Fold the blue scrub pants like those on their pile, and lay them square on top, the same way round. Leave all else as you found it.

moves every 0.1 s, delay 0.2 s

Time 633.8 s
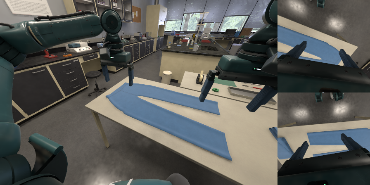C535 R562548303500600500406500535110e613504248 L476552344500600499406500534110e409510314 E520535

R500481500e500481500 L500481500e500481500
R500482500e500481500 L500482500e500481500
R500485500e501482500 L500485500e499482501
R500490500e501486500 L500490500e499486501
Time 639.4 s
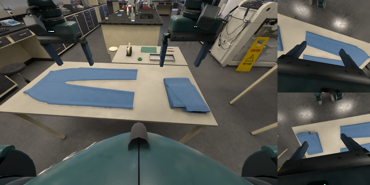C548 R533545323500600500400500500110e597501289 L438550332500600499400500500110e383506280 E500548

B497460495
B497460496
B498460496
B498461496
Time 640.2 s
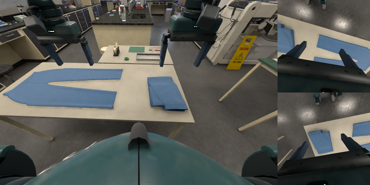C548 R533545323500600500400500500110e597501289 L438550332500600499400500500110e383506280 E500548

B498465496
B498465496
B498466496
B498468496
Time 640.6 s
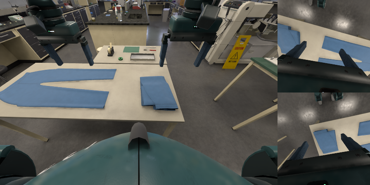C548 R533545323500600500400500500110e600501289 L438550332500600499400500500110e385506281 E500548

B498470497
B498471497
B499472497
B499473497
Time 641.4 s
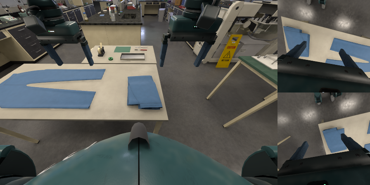C548 R533545323500600500400500500110e600501289 L438550332500600499400500500110e385506281 E500548

B499481498
B499483498
B499484498
B500486499
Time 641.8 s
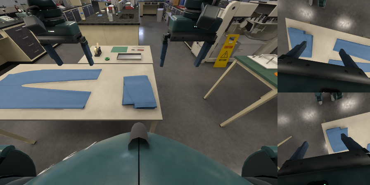C548 R533546323500600500400500500110e599501289 L438550332500600499400500500110e384506280 E500548

B500488499
B499490499
B499492499
B500494499
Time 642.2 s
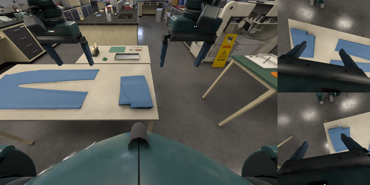C548 R533545323500600500400500500110e599501289 L438550332500600499400500500110e385506280 E500548

B500496499
B500497500
hold
hold
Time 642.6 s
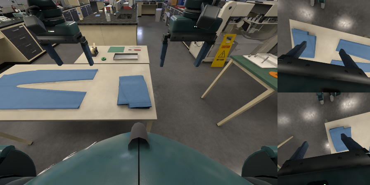C548 R533545323500600500400500500110e600501289 L438550332500600499400500500110e385506281 E500548

hold
hold
R500502500 L500502500
R500506500e500506500 L500506500e500506500
R500511500e500511500 L500511500e500511500
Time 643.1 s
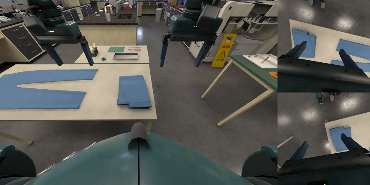C548 R533545323500600500400500500110e600501289 L438550332500600499400500500110e385506281 E500548

R500515500e500516500 L500515500e500516500
R500518500e500519500 L500518500e500519500
R500523500e500522500 L500523500e500521500
R500526500e501523501 L500526500e499523500
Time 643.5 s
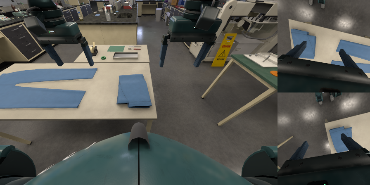C548 R533546323500600500400500500110e600502289 L438550332500600499400500500110e385508281 E500548

R500524500e501522500 L500524500e499522500
R500522500e500521500 L500522500e500521500
R500521500e500521500 L500520500e500521500
R500521500e500521500 L500521500e500521500
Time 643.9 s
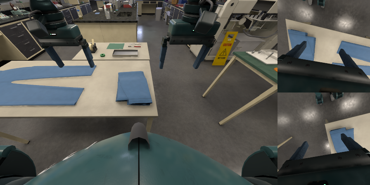C548 R533547323500600500400500500110e600502289 L438552332500600499400500500110e385508281 E500548

R500519500e500520500 L500520500e500520500
R500518500e500519500 L500518500e500519500
R500518500e500519500 L500517500e500519500
R500520500e500520500 L500520500e500520500
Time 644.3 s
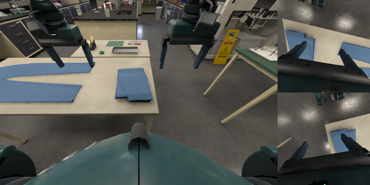C548 R533547323500600500400500500110e600501289 L438552332500600499400500500110e385507281 E500548

R500520500e500520500 L500521500e500520500
R500519500e500519500 L500519500e500519500
R500518500e500518500 L500518500e500519500
R500518500e500518500 L500518500e501519500
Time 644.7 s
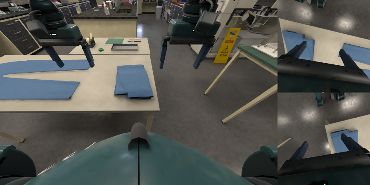C548 R533547323500600500400500500110e600503289 L438551332500600499400500500110e385508281 E500548

R500520500e500520500 L500520500e500519500
R500521500e500520500 L500521500e500520500
R500520500e500520500 L500520500e500520500
R500519500e500520500 L500519500e500520500
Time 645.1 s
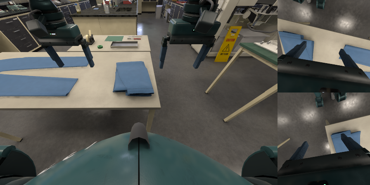C548 R533547323500600500400500500110e600501289 L438551332500600499400500500110e385507281 E500548

R500519500e500520500 L500519500e501519500
R500519500e500520500 L500519500e501520500
R500521500e500520500 L500521500e500521500
R500520500e500520500 L500521500e500520500
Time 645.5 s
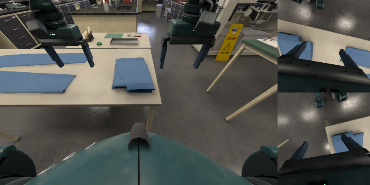C548 R533547323500600500400500500110e600501289 L438551332500600499400500500110e385507281 E500548

R500519500e500520500 L500519500e500520500
R500517500e499519500 L500516500e501519500
R500513500e499516499 L500513500e501516500
R500508500e499510499 L500508500e501510500
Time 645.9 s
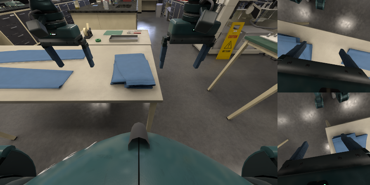C548 R533547323500600500400500500110e600501289 L438551332500600499400500500110e385507281 E500548

hold
R500501500 L500501500
hold
hold
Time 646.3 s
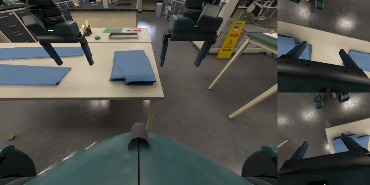C548 R533545323500600500400500500110e600500289 L438549332500600499400500500110e385506280 E500548

hold
hold
B500501500
B501502500
B501504500
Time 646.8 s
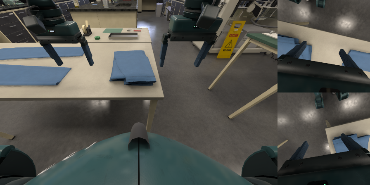C548 R533545323500600500400500500110e600500289 L438550332500600499400500500110e385506281 E500548

B502506500
B502508500
B503509500
B503510500
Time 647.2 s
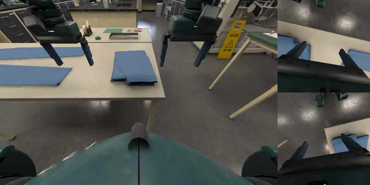C548 R533545323500600500400500500110e600501289 L438550332500600499400500500110e385506281 E500548

B504512500
B504514500
B504516500
B505517500
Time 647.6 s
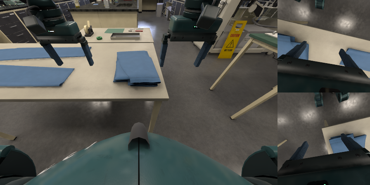C548 R533545323500600500400500500110e600501289 L438550332500600499400500500110e386506280 E500548

B506518500
B506520500
B506522500
B507523500
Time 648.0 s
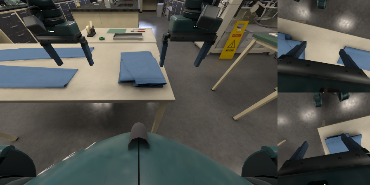C548 R533546323500600500400500500110e601501289 L438550332500600499400500500110e386506280 E500548

B507524500
B508525500
B508527500
B508528500
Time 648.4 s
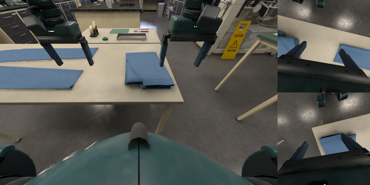C548 R533546323500600500400500500110e601501288 L438550332500600499400500500110e387506280 E500548

B509529500
B509530500
B509532500
B510533500
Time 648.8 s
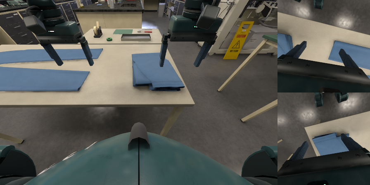C548 R533545323500600500400500500110e600501289 L438550332500600499400500500110e385506281 E500548

B510533500
B510534500
B510535500
B511536500
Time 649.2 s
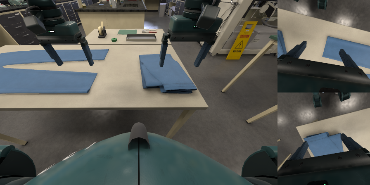C548 R533546323500600500400500500110e602501288 L438550332500600499400500500110e387506280 E500548

B511537500
B511538500
B512539500
B512539500
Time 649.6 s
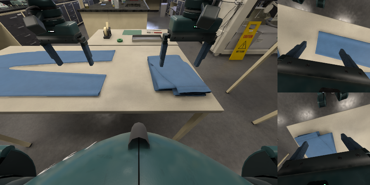C548 R533546323500600500400500500110e602501288 L438550332500600499400500500110e387506280 E500548

B512539500
B512539500
B512540500
B512541500
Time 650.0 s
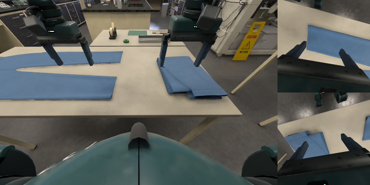C548 R533545323500600500400500500110e602501288 L438550332500600499400500500110e387506280 E500548

B512541500
B512540500
B512541500
B512541499
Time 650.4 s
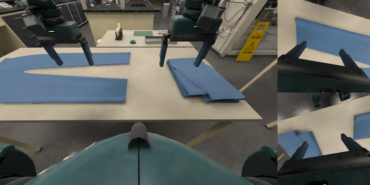C548 R533545323500600500400500500110e602501288 L438550332500600499400500500110e388506280 E500548

B512541499
B512540500
B512540501
B512540500
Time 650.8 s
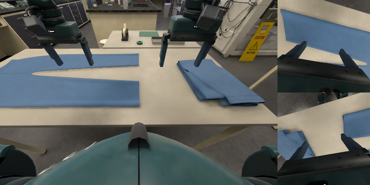C548 R533545323500600500400500500110e600501289 L438550332500600499400500500110e385506281 E500548

B512540500
B512540500
B512539500
B511539500
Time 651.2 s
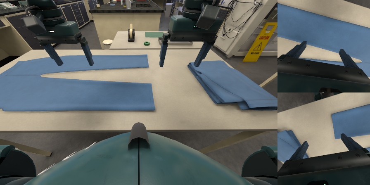C548 R533545323500600500400500500110e600501289 L438550332500600499400500500110e385506281 E500548

B511538500
B511537500
B511536500
B511536500
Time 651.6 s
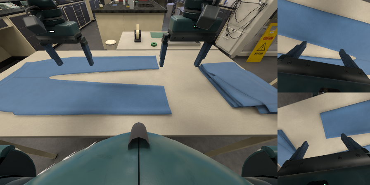C548 R533545323500600500400500500110e602501288 L438550332500600499400500500110e387506280 E500548

B511535500
B510534500
B510533500
B509532500
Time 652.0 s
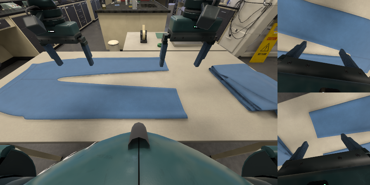C548 R533545323500600500400500500110e602501288 L438550332500600499400500500110e387506280 E500548

B509531500
B509530500
B509529500
B508528500
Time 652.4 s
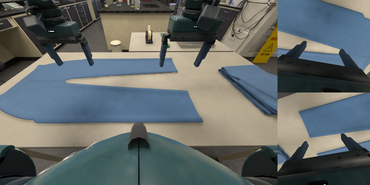C548 R533545323500600500400500500110e601501288 L438550332500600499400500500110e387506280 E500548

B508526500
B507525500
B507524500
B507522500
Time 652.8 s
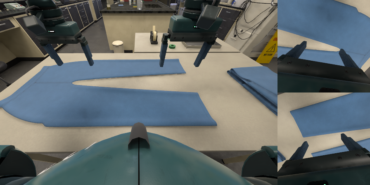C548 R533545323500600500400500500110e601501289 L438550332500600499400500500110e387506280 E500548

B506521500
B506519500
B505518499
B505516500
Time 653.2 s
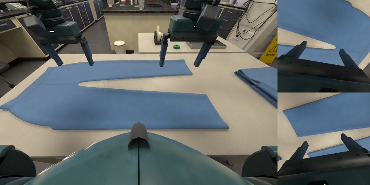C548 R533546323500600500400500500110e601501289 L438550332500600499400500500110e386506280 E500548

B504515500
B504513500
B504512500
B503510500
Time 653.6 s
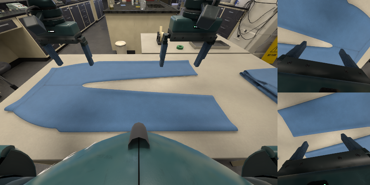C548 R533546323500600500400500500110e600501289 L438550332500600499400500500110e386506280 E500548

B502508500
B502507500
B502505500
B501503500
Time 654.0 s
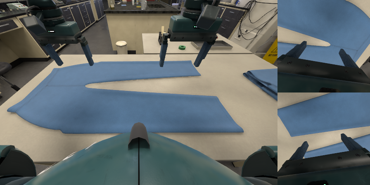C548 R533545323500600500400500500110e600501289 L438550332500600499400500500110e386506281 E500548

hold
hold
hold
R501500501 L499500501
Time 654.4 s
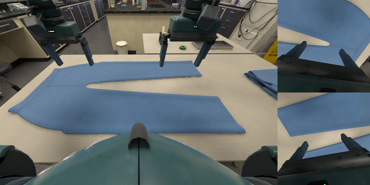C548 R533545323500600500400500500110e600501289 L438550332500600499400500500110e385506281 E500548

R505502507502500500500 L494502504501499500500
R509505514503501500495 L488504508503498500495
R512507519504501500500 L484506512503498501500
R513507521505501500492 L482506514504497501495
R515508523505501500500 L480507515504497501500
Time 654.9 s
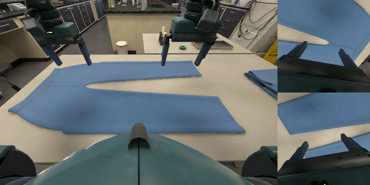C548 R536547327500600503400500501105e601502289 L435551334500600502400500498105e384507280 E500548

R516509525506500499496 L478508515504497501496
R518510528507501499500 L476508517505496501500
R519509529507501500496e506506498 L475508518506496501496
R520510530507501500500e506506498 L474509518506496501500
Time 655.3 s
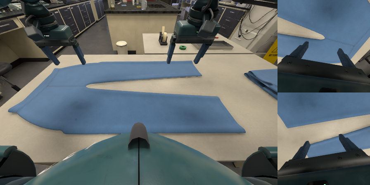C548 R542550336501600510400501502097e603505289 L427554340499600507400499494097e382510279 E500548

R521510531507501500496e505507499 L473509519506496501496
R521511532507501500500 L472509520506496502500
R521511533508501499496 L471509521506495502495e497503497
R522512534509501499500 L471509521506495501500
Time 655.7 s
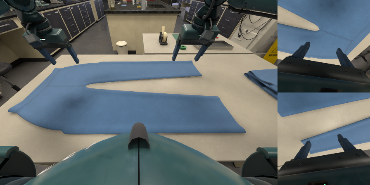C548 R552555351501598521400501503089e606508288 L414558349496599516401498487089e379514277 E500548

R523511534509501500495 L471509521506496501496
R522511534508502500500 L470510521507496502500
R522511534508502500496 L470510521507495502496
R522511534508501499500 L471510521506495501500
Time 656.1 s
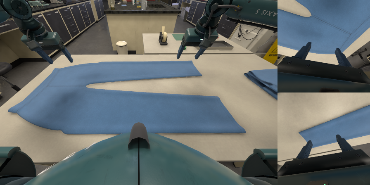C548 R561560366502594533400501505080e608513289 L401562359493597524402498481080e378516276 E500548

R522511534508501499496 L472509520506496501496
R521510533508501500500 L472509520506496502500
R520510531508501500496 L472509519506496502496e501504503
R519510530507501500500 L474508519506496501500e502502504
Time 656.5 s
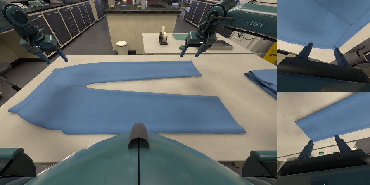C548 R570565379504591542400501507072e607517291 L390566366490594532403498474072e377520277 E500548

R519509529507501499497 L475508518506496501496
R518508528507501499500 L476508517505496501500
R516508526507501500497 L477507516505497501500
R515507524506501500500 L479506515505497501500
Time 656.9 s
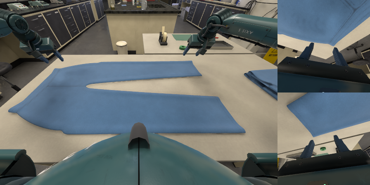C548 R580570393505585552400501508065e606522294 L377571376485591539405499468064e378521279 E500548

R514506521505501500500 L481506513504497501495
R512506519505500500500 L483505512504497501500
R511506516504500500500 L486504510503498501500
R507503509 L492502506502499501500
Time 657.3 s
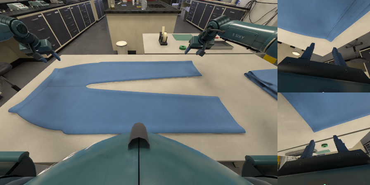C548 R586573403506581559400500509062e602526298 L368573382482588544407500463059e380524282 E500548

R502501503501501500497
hold
hold
hold
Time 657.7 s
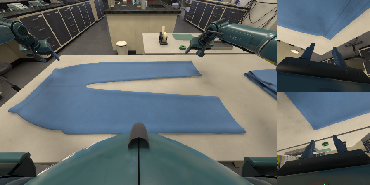C548 R588574407506579561400500510059e601528300 L365574384481587546408500462059e381525284 E500548

hold
R500503501 L501504501
R499507501 L501508502
R498511502 L501511504
R498513502 L501513504
R499515502 L502514504
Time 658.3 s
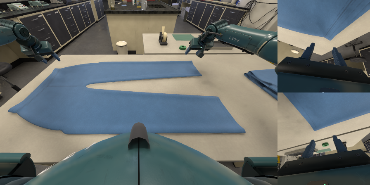C548 R588575407506579561401500510059e601529300 L365575384481587546408500462059e381526284 E500548

R498515503 L502515505
R498514503 L502514505
R499513502 L501513504500500499500e504502505
R500511502 L501512503
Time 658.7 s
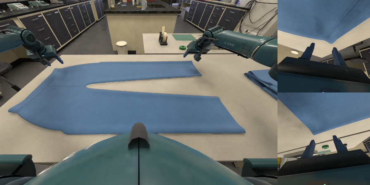C548 R588581408506579561401500510059e599531301 L366582386481587546408500462059e382529286 E500548

R499510501501499499500 L501509503
R499506501
R500501500500500500500
L500500500
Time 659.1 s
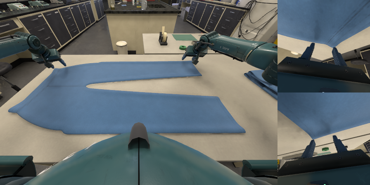C548 R587587409506579561400500509059e598534302 L366587388481587546408500462059e384530288 E500548

hold
hold
R500501500 L500501500
R500503501 L500503500
R500504501 L500504500
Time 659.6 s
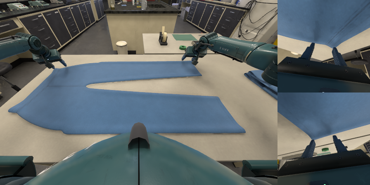C548 R587587409506579561400500509059e598534302 L366587388481587546408500462059e384530289 E500548

R500503500 L500503500
R500503500 L500503499
R500504500 L500503499
R500504500 L500504500
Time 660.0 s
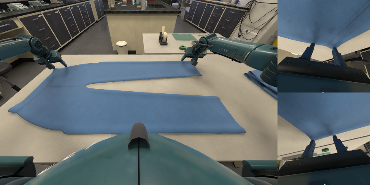C548 R587588409506579562400500509059e598534302 L366589388481587546408500462059e384531289 E500548

R500504500 L501503500
R500504500 L501503500
R500503500 L500503500
R500503501 L499504500
